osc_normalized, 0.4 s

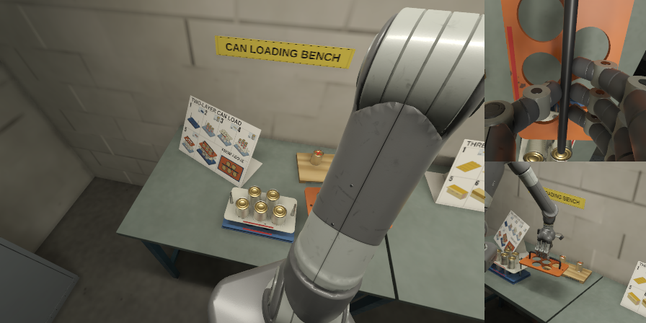R 305 -341 248, 0 -1 -100, -95 31 0, 6, tips 0 -15 175, 30 14 178, 0 14 177, -30 14 178. Base. Camera 14 135 927, 62 -18 -76, -28 -96 0

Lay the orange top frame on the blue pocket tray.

[0.061, 0.125, 0.113, 0.001, -0.010, 0.439, 1.00, 0.000, 0.000, 0.000, 0.000, 0.000, 0.000, 0.000, 0.000, 0.000, 0.000, 0.000, 0.000, 0.000, 0.000, 0.000]
